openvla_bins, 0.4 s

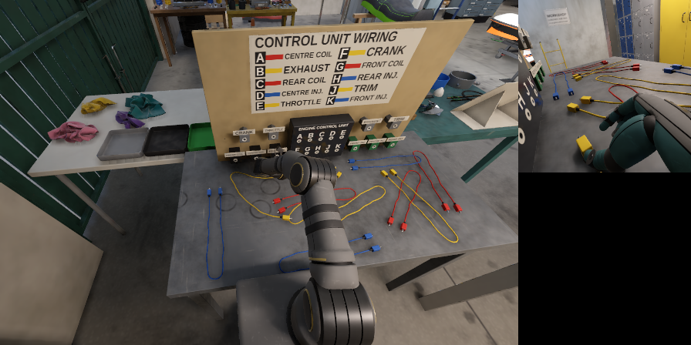R 196 -3 898, 50 -12 86, 79 46 -40, 19, tips 12 17 104, 13 61 105, 6 37 63. Base. Head -8 49. Camera 705, 0 -66 -75

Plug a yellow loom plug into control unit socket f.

137 128 145 128 128 128 60 128 128 128 128 128 128 128 128 128 128 128 128 128 128
